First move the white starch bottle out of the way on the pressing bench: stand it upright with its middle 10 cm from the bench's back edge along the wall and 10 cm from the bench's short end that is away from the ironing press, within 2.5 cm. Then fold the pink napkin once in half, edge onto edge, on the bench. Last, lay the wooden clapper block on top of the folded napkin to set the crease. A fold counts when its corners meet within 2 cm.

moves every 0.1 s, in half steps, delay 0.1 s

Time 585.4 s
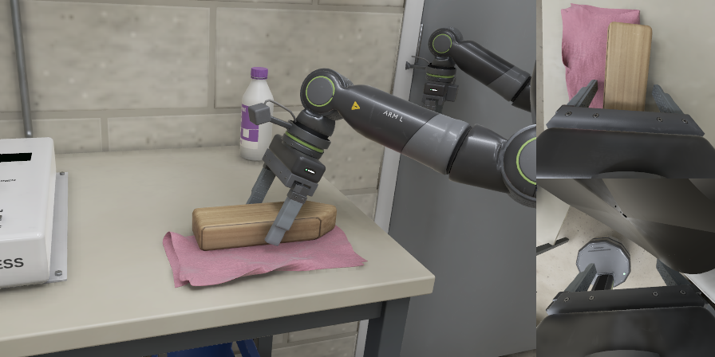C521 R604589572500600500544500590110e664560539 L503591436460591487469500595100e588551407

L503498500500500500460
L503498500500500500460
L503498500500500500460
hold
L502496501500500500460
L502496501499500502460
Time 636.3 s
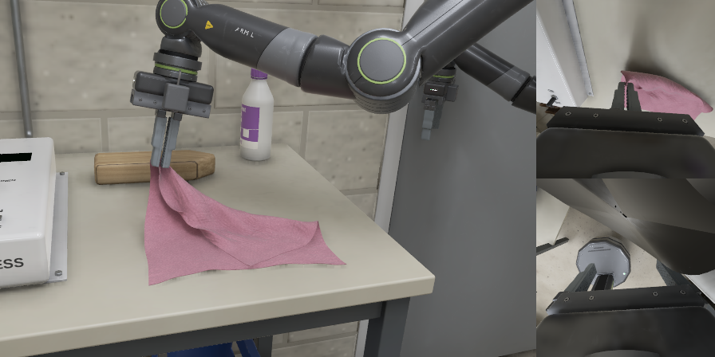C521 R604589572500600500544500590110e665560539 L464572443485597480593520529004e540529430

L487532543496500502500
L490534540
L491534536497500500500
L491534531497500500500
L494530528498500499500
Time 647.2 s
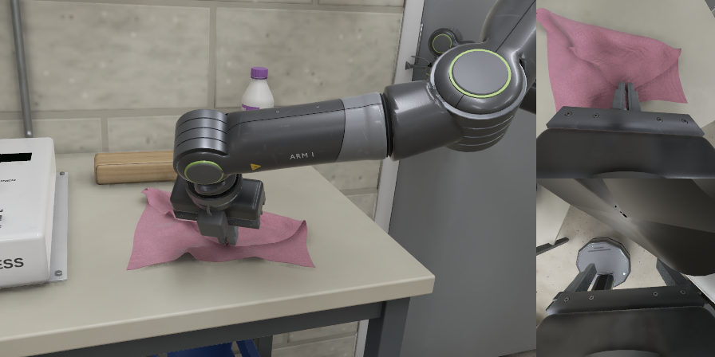C521 R604589572500600500544500590110e665560539 L492590425510582557599500483004e558528394

L505478506496500502500
L505478506496500502500
hold
hold
L503498500
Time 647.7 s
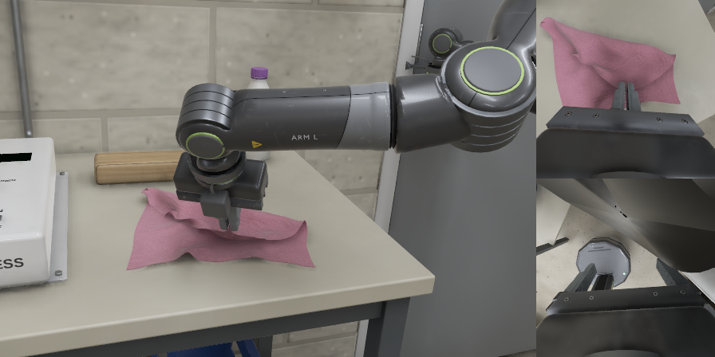C521 R604589572500600500544500590110e665560539 L493586426509584554599500483004e560527392

hold
L503494502
L506482512492500504500
L511470521483500510500
L515460529478498516500
L516456535477498517500
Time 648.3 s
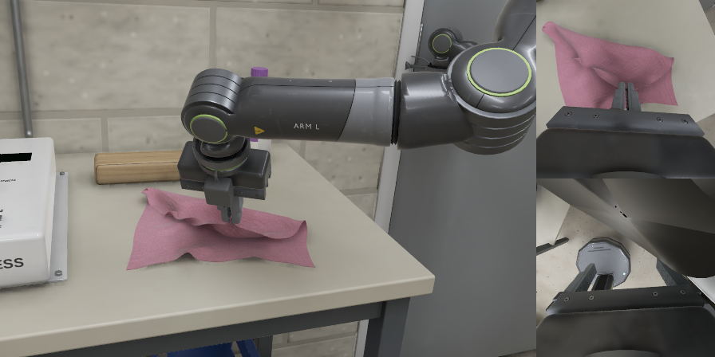C521 R604589572500600500544500590110e665560539 L493583429507587548598502483004e562527390

L517456538475500516500
L517460543474500515500
L518466549472500517500
L517470553474500518500
L519472555474498518500
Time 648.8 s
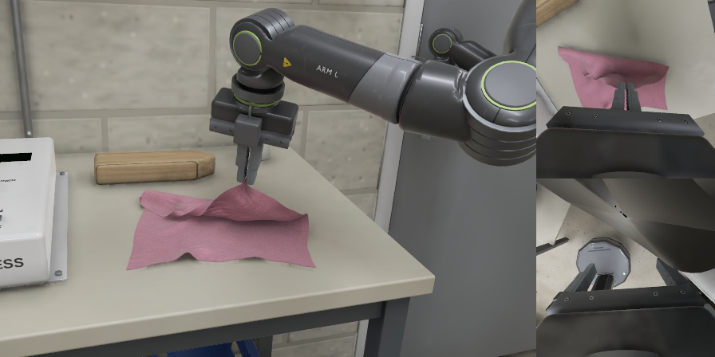C521 R604589572500600500544500590110e664560539 L497572440491596525597514482004e565531391

L519474555474498518500
L519482557474500515500
L518492559472500514500
L518506559473500512500
L519518557474498511500
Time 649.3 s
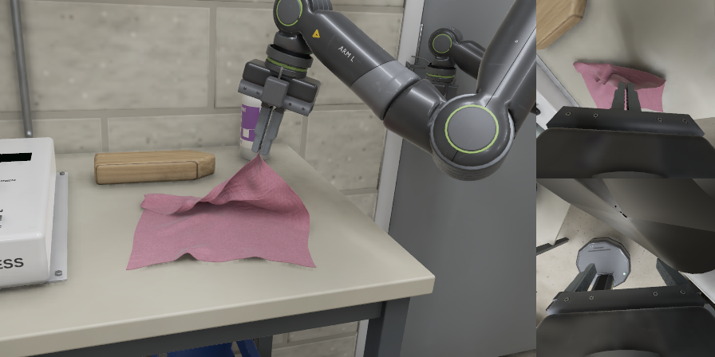C521 R604589572500600500544500590110e664560539 L502567455476597500595524478004e567546416

L520524553476498509500
L518528549474498508500
L516532545478500506500
L514532541482500507500
L511532536485500506500
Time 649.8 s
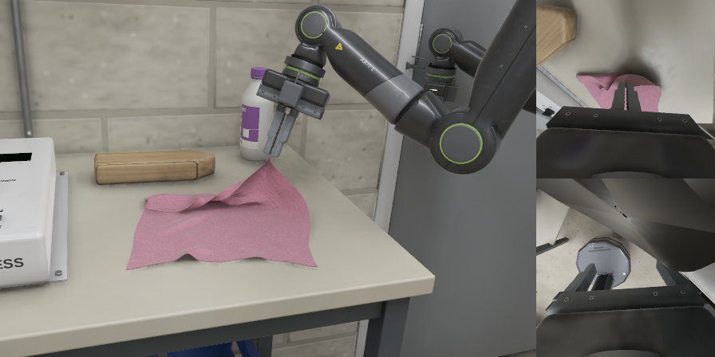C521 R604589572500600500544500590110e664560539 L506574470469593478593525473004e580555449

L510532533489500504500
L511534528490500503500
L509532524493498502500
L507528523494498501500
L505524519496500502500
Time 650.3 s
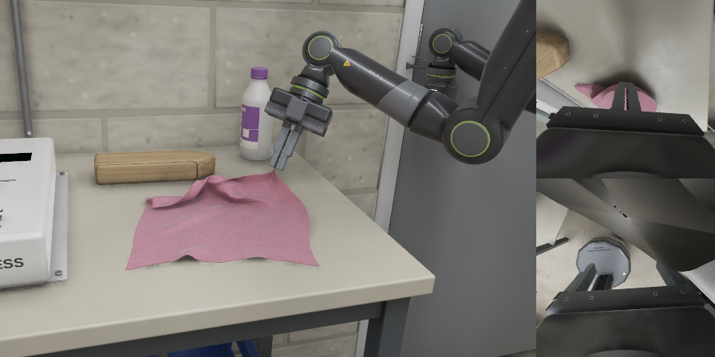C521 R604589573500600500544500590110e664560539 L509584480466589468592525471004e589555462

L504514511
hold
L501498498500500500500
hold
hold
L503512502
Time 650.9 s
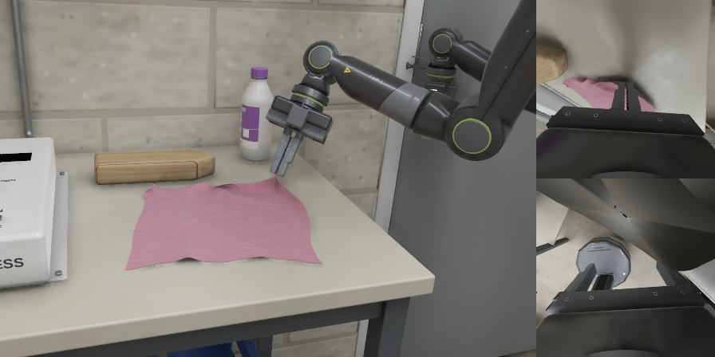C521 R604589573500600500544500590110e664560539 L509587482466588466592525470004e590555465

L505522504500500500522
L504516501
hold
hold
hold
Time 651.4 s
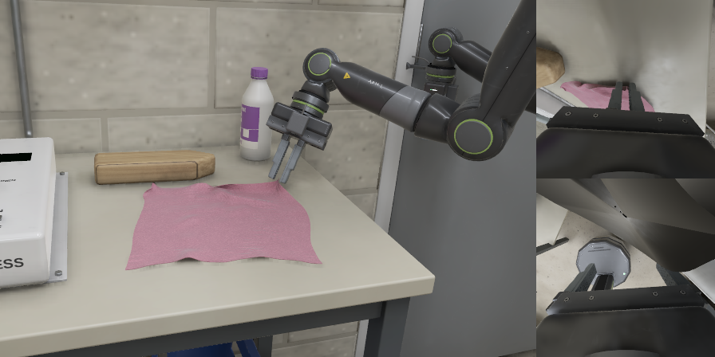C521 R604589573500600500544500590110e664560539 L510591483466588466592525470019e591555465

hold
L501496498
L502478497507500498500
L497462490515502494540
L484462468518506489540
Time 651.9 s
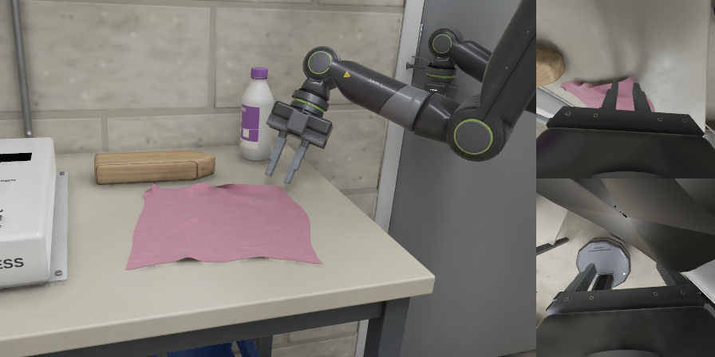C521 R604589573500600500544500590110e664560539 L510589483466589468592524471026e590555464

L467474445520510483540
L455490431519512479540
L448502423515512476540
L449506421514514475536
L451504423514514478500
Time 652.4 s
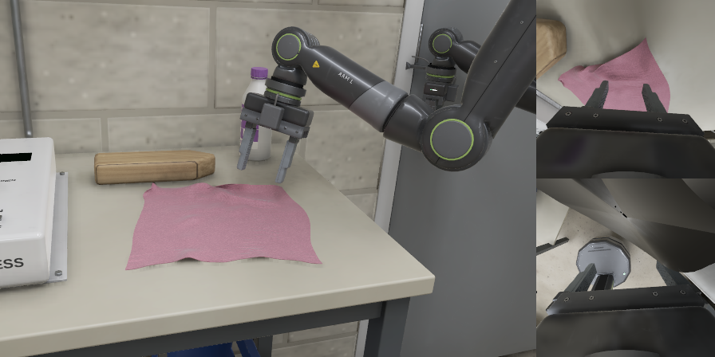C521 R604589572500600500544500590110e664560539 L500584468480597486593514466066e572552440

L456504426514512478500
L460502434513512480500
L467502450511510486500
L480500467506506492500
L492500484502502497500
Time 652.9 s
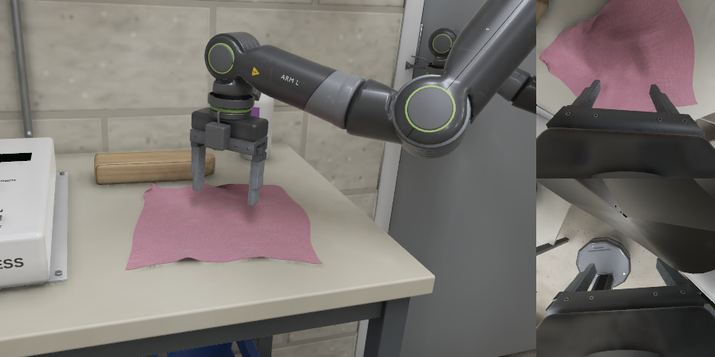C521 R604589572500600500544500590110e665560539 L488585449498600499590501456090e556540420

hold
L503496502500500500500
hold
L502500501
L502514501
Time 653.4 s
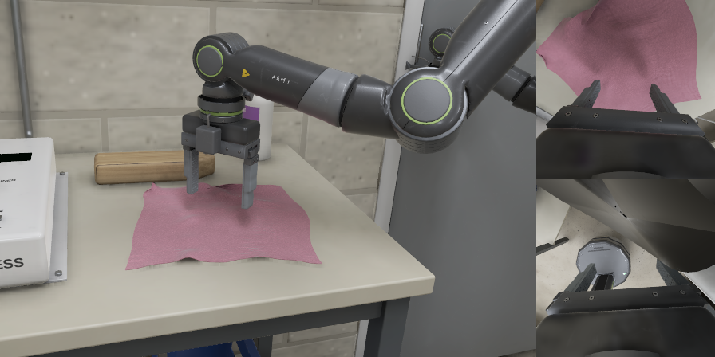C521 R604589572500600500544500590110e665560539 L487585447500600500589500455090e554539419

L503528502
L503532502
L503530502
L502524501
L504518498500498500500
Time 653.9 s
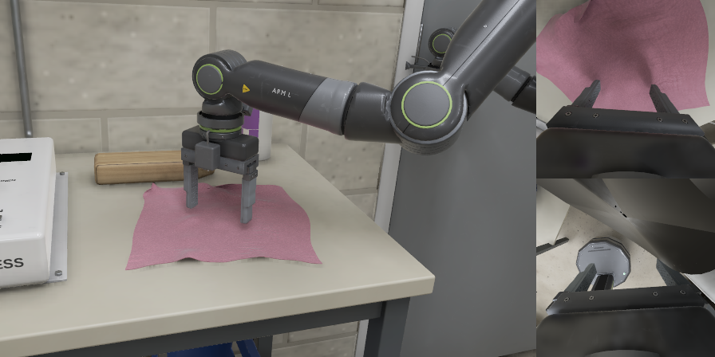C521 R604589572500600500544500590110e664560539 L486592447500600500589500455090e555540421

L508508496500486500500
L514502491500470500500
L517502488500464500500
L517502488498464499500
L517502488498462499500
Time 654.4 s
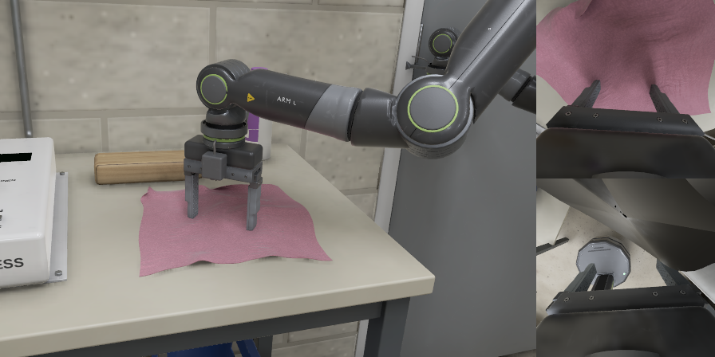C521 R604589572500600500544500590110e664560539 L488595445500600500596500472089e557541420

L518502486500462500500
L518502486500462500500
L517502488500462500500
L517502488500464500500
L517502488500466500500
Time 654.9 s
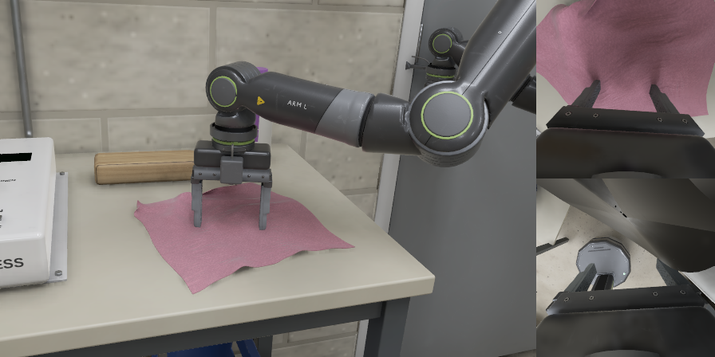C521 R604589572500600500544500590110e664560539 L492595442500600500600500507089e560542416

L513502492500478500500
hold
hold
hold
L504502501500484500500
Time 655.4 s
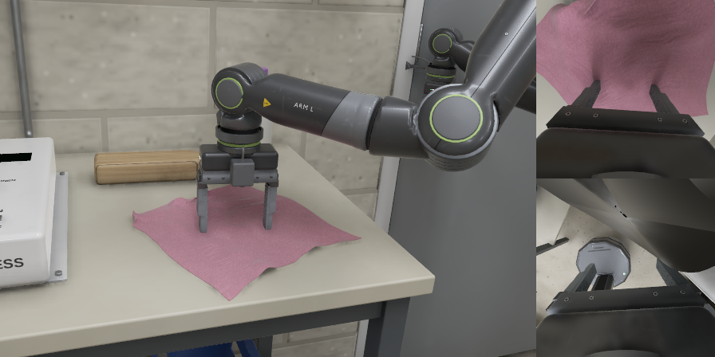C521 R604589572500600500544500590110e664560539 L494595441500600500597500523090e562542414

L505502504500470500500
L506502505500464500500
L506502505500464500500
L505502504500464500500
L505502504500464500500
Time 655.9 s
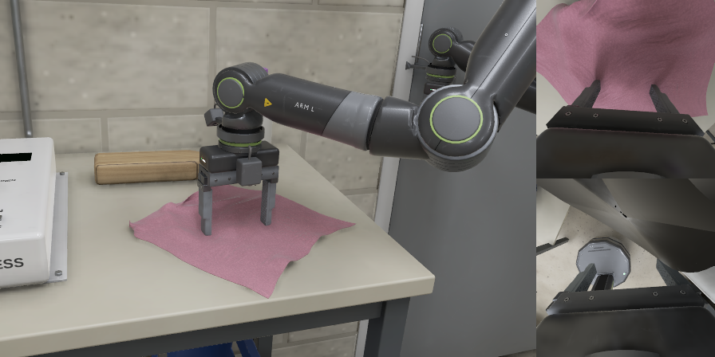C521 R604589572500600500544500590110e664560539 L494595441500600500588500548090e562543414

L506502502500464500500
L506502502500464500500
L507502500500464500500
L507502500500464500500
L507502500500464500500
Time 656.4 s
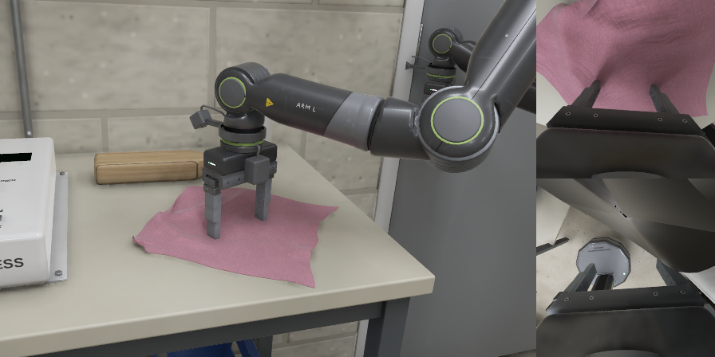C521 R604589572500600500544500590110e664560539 L495595442500600500567500574090e563543414

L507502500500464500500
L507502498498464499500
L507502498500466500500
L507502498500466500500
L507500498500466500500
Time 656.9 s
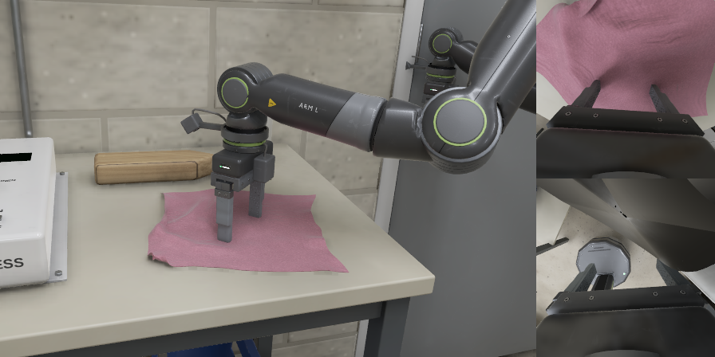C521 R604589572500600500544500590110e664560539 L496595442500600500539500592090e563543414

L506488499500478500500
L504472498
L503460500
L504456501
L502460501
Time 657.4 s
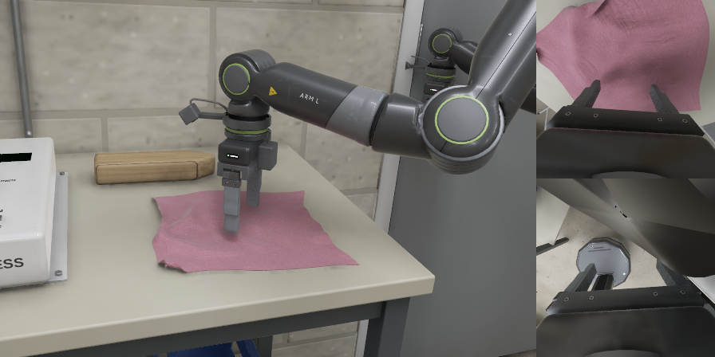C521 R604589572500600500544500590110e664560539 L496589441500600500527500596090e563542412

L502470501
L502484501
hold
hold
L508496509499512502460
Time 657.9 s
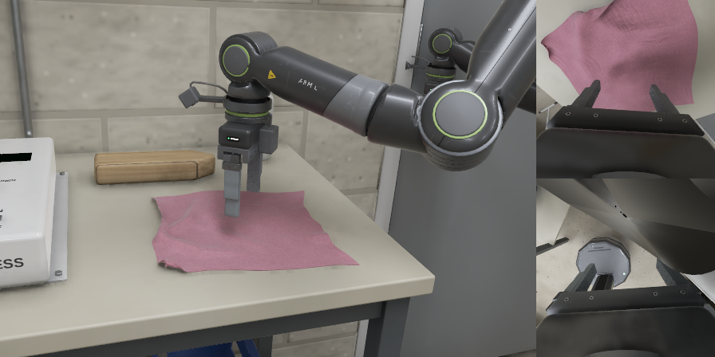C521 R604589572500600500544500590110e664560539 L496584441500600500527500596090e561541410

L514496518499526502460
L517496523500532503460
L516496525499534504500
L516496525499536504460
L518496526498536503468
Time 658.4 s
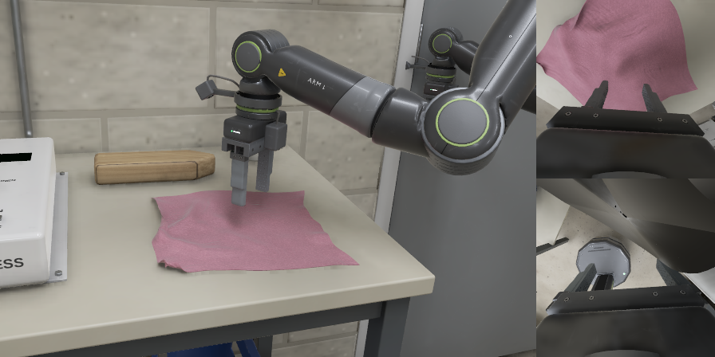C521 R604589572500600500544500590110e664560539 L499583447497600500551502586054e564543413

L517498523498534503500
L517498523498534503500
L519498525499534502500
L518498526497534500500
L516500525496534502500
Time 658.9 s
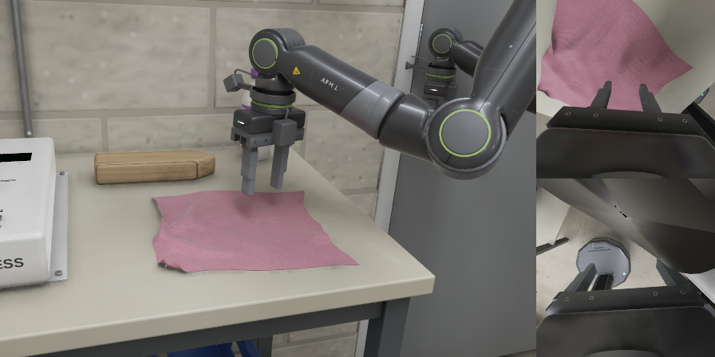C521 R604589572500600500544500590110e664560539 L504583453495600499577504564043e567547418

L516500525496536502500
L517500523494534501500
L517500523494534501500
L516502525494534501500
L517502523494534501500
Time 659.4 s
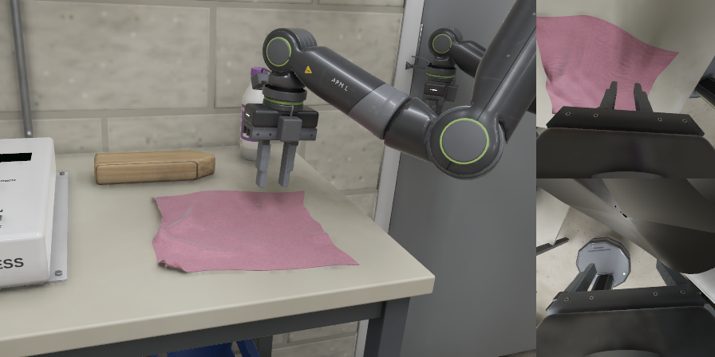C521 R604589572500600500544500590110e664560539 L507584460493600497594508535030e571551425

L517502523493534500500
L517504523493534500500
L516504525493534500500
L517504523490534500500
L516504522490534500500
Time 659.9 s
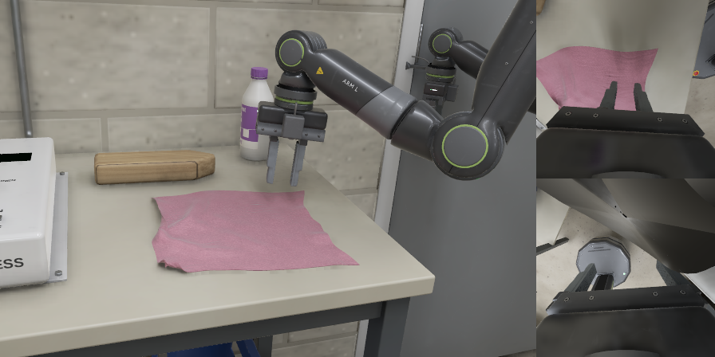C521 R604589572500600500544500590110e664560539 L512585467492599492600508502030e575554435

L516506522491534498500
L517506520491534498500
L517506520490532500500
L516508522490532500500
L516508522488534499500
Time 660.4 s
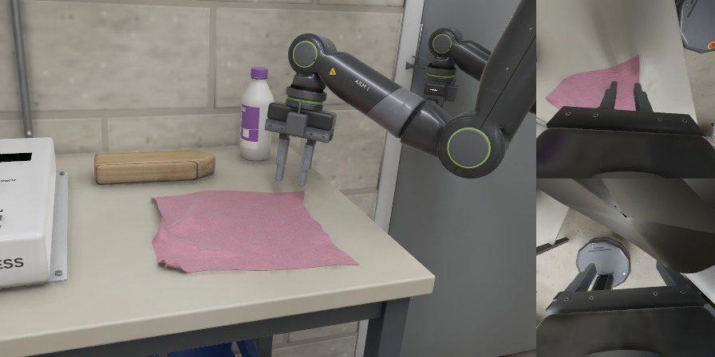C521 R604589572500600500544500590110e664560539 L516587473489598486595506469030e581556445

L516508522488534499500
L514508521490532500500
L514508518490528500500
L512506514493524500500
L507502508496514499500
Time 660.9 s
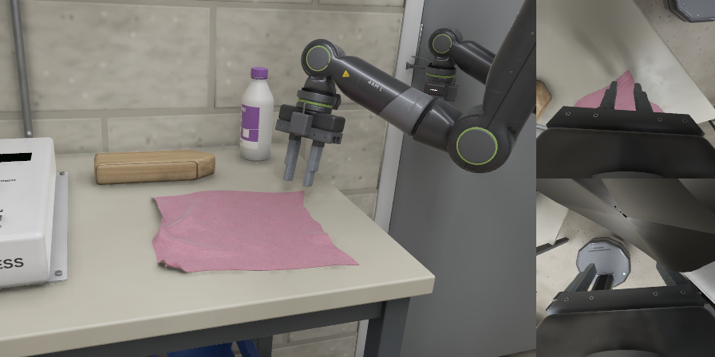C521 R604589573500600500544500590110e664560539 L519590479485597480582501442030e588557455

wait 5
L501500498
hold
hold
hold
L501508498
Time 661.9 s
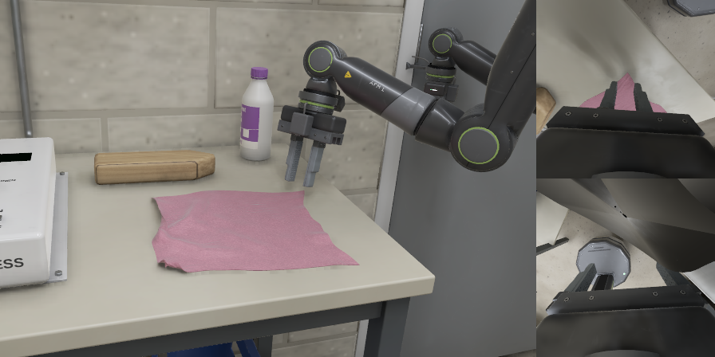C521 R604589573500600500544500590110e664560539 L519590479485597479579500439030e590557457

L501516496
L499518494
L500516497
hold
L500502500
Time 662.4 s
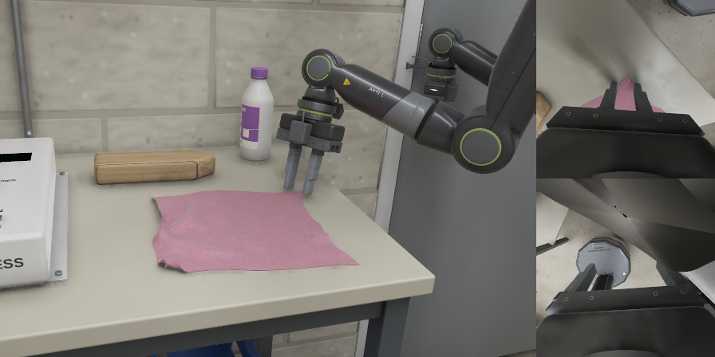C521 R604589572500600500544500590110e664560539 L519594479485597479579499439030e590557456

hold
L501498498502500501497
hold
L503498500500500500500
hold
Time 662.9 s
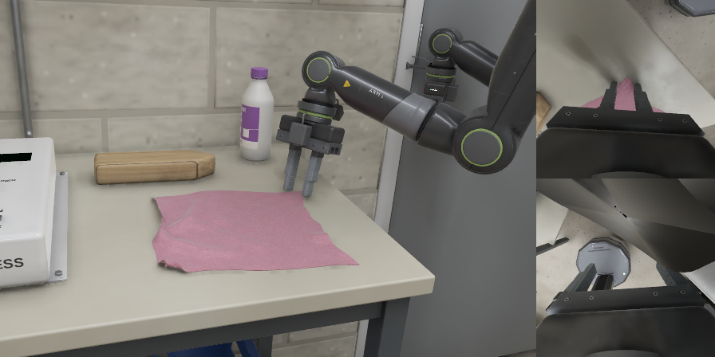C521 R604589572500600500544500590110e664560539 L519594478484597480579500439030e590557455

hold
L501500498500500500497
hold
L501498498500500500497
hold
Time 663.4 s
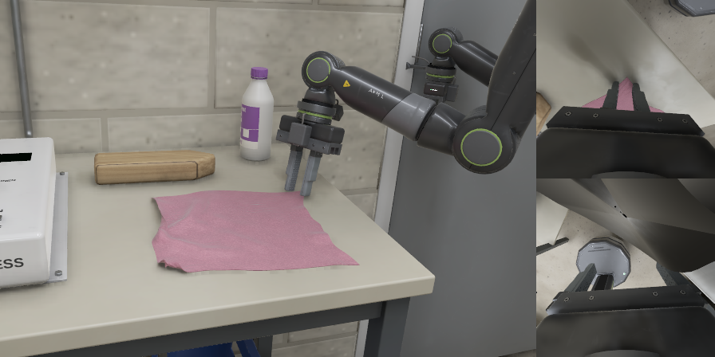C521 R604589572500600500544500590110e664560539 L519594479485597480579500439021e590557455

L501498498500500500497
hold
L502500501500500500497
hold
L503498500500500500497
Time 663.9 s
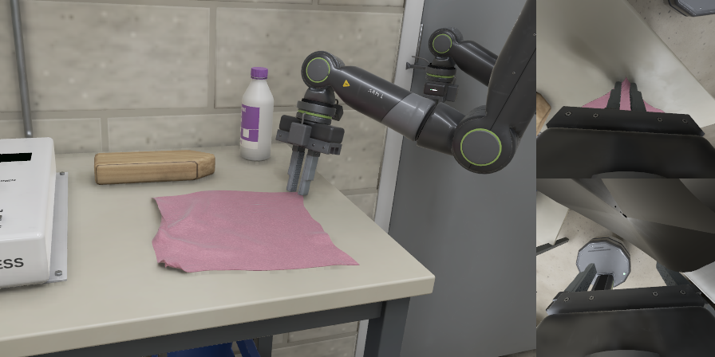C521 R604589572500600500544500590110e664560539 L519594479485597479579500439015e590557455

L501498498
hold
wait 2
L501500498502500501497
hold
L503498500500500500497
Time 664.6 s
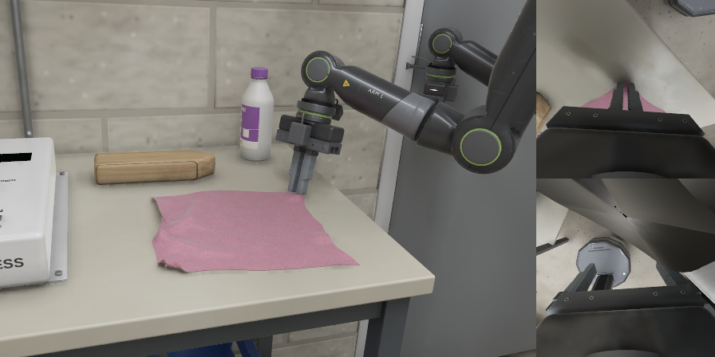C521 R604589573500600500544500590110e664560539 L519594479484597480579500439008e590557455

hold
L503500500500500500508
L501500498
hold
hold
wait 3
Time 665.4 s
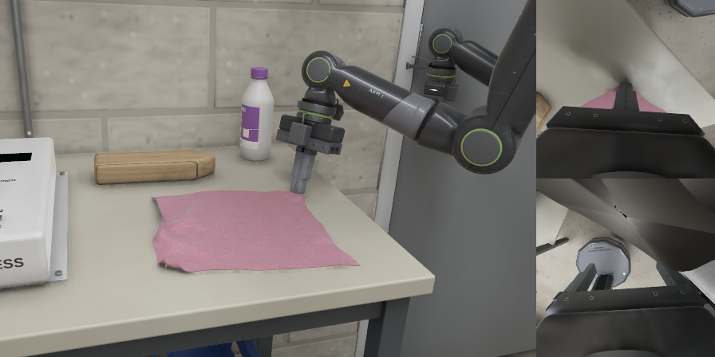C521 R604589573500600500544500590110e664560539 L519594479484597480579500439000e590557455

hold
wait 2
L501494498
L501488498500500500524
L500490500
hold
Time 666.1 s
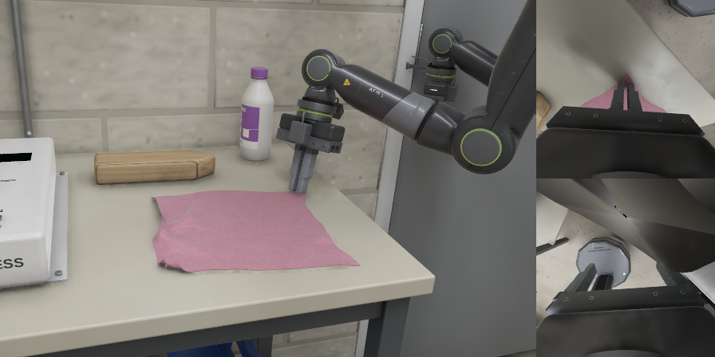C521 R604589572500600500544500590110e664560539 L519593478485597480579500439006e590557455

L503498500
hold
hold
hold
hold
L503506502
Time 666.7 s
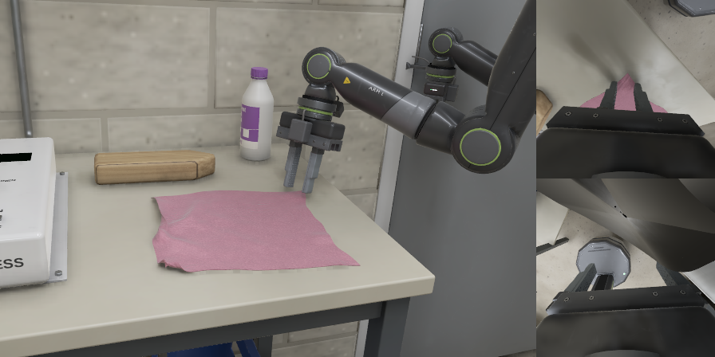C521 R604589572500600500544500590110e664560539 L519593479485597480579500439030e590557455

L506512505500500500477
hold
hold
hold
hold
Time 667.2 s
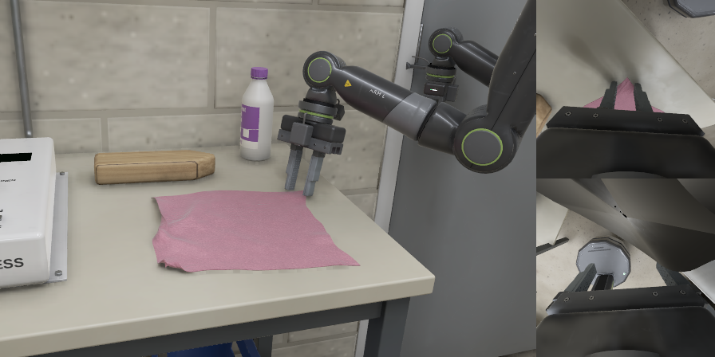C521 R604589573500600500544500590110e664560539 L520594479485597480579500439025e591557456

hold
hold
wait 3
L501486498502498504500
L500472497506496509500
L498466496507494510500
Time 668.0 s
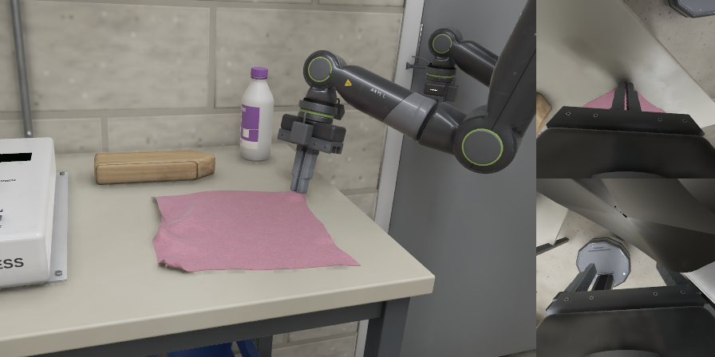C521 R604589573500600500544500590110e664560539 L520593479484597480580501439004e591557456

L499470494507494508500
L500482497
hold
hold
hold
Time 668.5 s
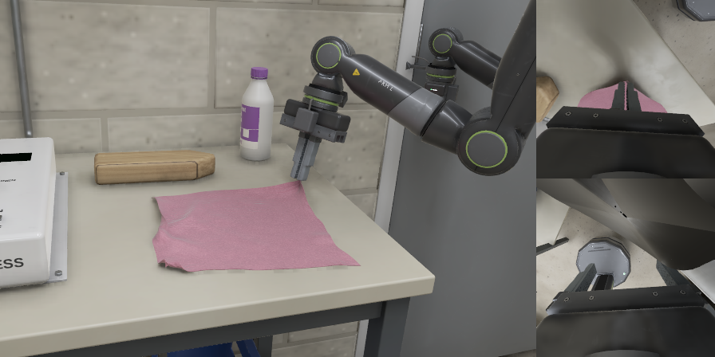C521 R604589572500600500544500590110e664560539 L519587479479596484581508443004e592557455

L504488491509490502500
L506478482516478502500
L505472476520474503500
L504472475523472503500
L505472474522472501500
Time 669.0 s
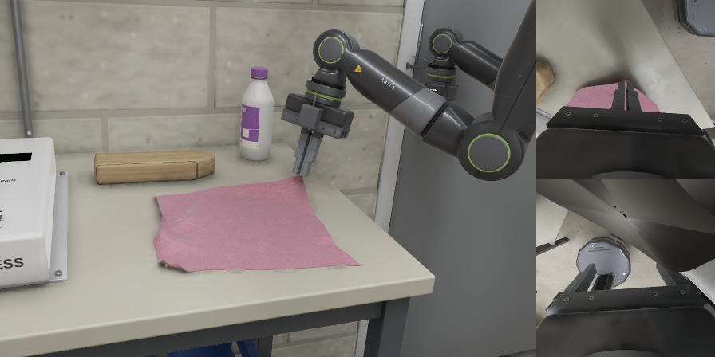C521 R604589573500600500544500590110e664560539 L520583476479597491588515455004e591558449

L507472475522472501500
L508474473522470501500
L507476470522470501500
L507476468522472501500
L509476464522472501500
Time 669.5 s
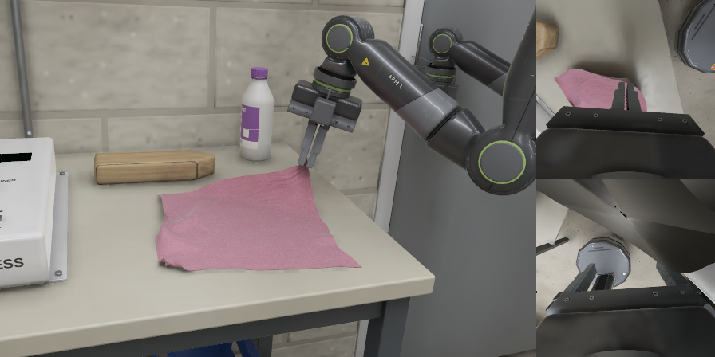C521 R604589572500600500544500590110e664560539 L521576468478597505596523485004e588557431

L510478460522470501500
L510480460522470504500
L510482460522470504500
L511484458520470503500
L511486458520470503500
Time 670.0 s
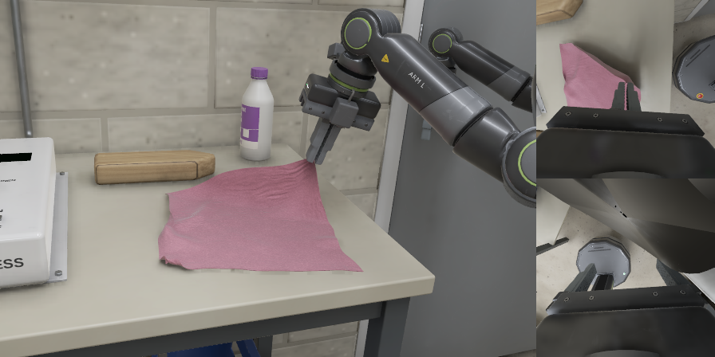C521 R604589572500600500544500590110e664560539 L523571458472594518595525518004e589550405

L511490458522470504500
L513498460521470506500
L514504458520472507500
L513508457518470509500
L514512458518470509500
